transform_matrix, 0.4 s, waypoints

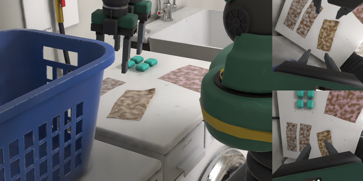R 605 -127 149, 10 4 -99, -91 -40 -11, 56. L 545 11 149, 10 4 -99, -91 -41 -11, 56. Camera -213 828 563, 59 -70 -40, -78 -63 -4
right matrix: 0.399 -0.911 0.103 0.605 -0.917 -0.397 0.039 -0.127 0.006 -0.110 -0.994 0.149; gripper: 0.056
left matrix: 0.409 -0.907 0.102 0.545 -0.912 -0.407 0.042 0.011 0.004 -0.110 -0.994 0.149; gripper: 0.056

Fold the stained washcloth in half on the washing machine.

right matrix: 0.399 -0.913 0.091 0.606 -0.917 -0.397 0.039 -0.127 0.001 -0.099 -0.995 0.147
left matrix: 0.409 -0.908 0.091 0.546 -0.912 -0.407 0.039 0.010 0.001 -0.099 -0.995 0.148
